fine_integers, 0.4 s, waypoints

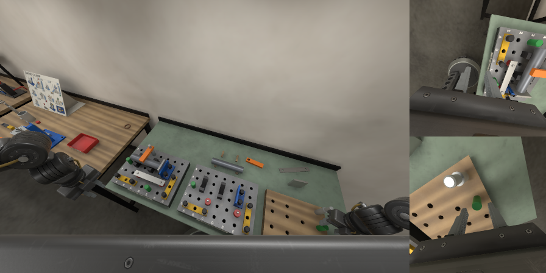R 192 -540 105, 0 0 -100, -58 -81 0, 46. L 309 449 227, 0 0 -100, 91 -42 0, 32. Base. Head 0 51. Camera 126 0 811, 63 0 -78, 0 -100 0
19191,-54032,10455,29888,-9542,-34,4610,30930,44921,22721,26445,16912,21,3189,0,0,0,14,8917

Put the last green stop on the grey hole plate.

19487,-53981,7079,29920,-9534,81,4610,30957,44938,22707,26445,16914,16,3189,19,-2,3,14,8917
